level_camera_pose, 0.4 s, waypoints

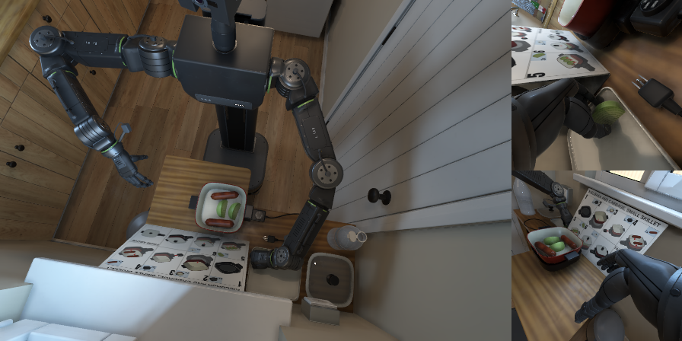R -326 813 249, 40 91 11, 27 0 -96, 81, tips 13 -10 103, 18 89 104, 3 89 105, -10 90 102, -24 88 86. L 77 988 -51, 8 97 -23, 98 -12 -16, 26, tips 12 -12 105, 12 -66 105, 5 -36 62, -9 -34 56, -18 -33 50. Base. Camera 1007, 6 95 30, 100 -6 0
R418703312540591511527500404081t500500500i500500500m500500500r500500500l500500500 L519747237508597477598488484026t500500500i500500500m500500500r500500500l500500500 B500500500

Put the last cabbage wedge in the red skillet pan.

Rl501499500 L519747237508597477598488484015t500491500i500509500
